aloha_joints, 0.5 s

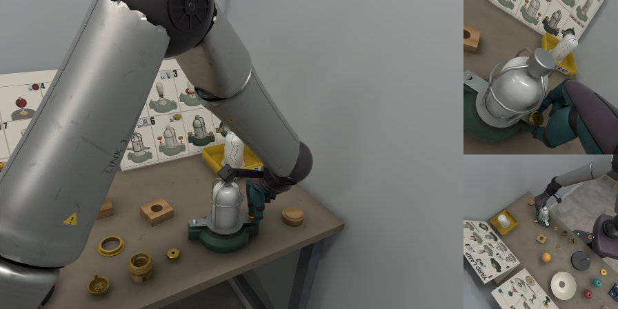R joints 17 38 -2 99 60 37 -105, 572 -55 57, 0 0 -100, 78 63 0, 11, tips 13 28 124, 16 63 125, 7 44 70, -10 41 62, -21 40 57. Torso joints 587. Camera 6 -278 558, 77 39 -50, 48 -87 6
[0.292, 0.656, -0.027, 1.731, 1.046, 0.646, -1.825, 0.11, 0.013, 0.028, 0.124, 0.016, 0.063, 0.125, 0.007, 0.044, 0.070, -0.010, 0.041, 0.062, -0.021, 0.040, 0.057, 0.587]

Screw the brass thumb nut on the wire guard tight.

[0.290, 0.655, -0.028, 1.732, 1.045, 0.645, -1.822, 0.12, -0.001, 0.028, 0.124, 0.031, 0.062, 0.125, 0.007, 0.044, 0.070, -0.010, 0.041, 0.061, -0.021, 0.040, 0.057, 0.587]
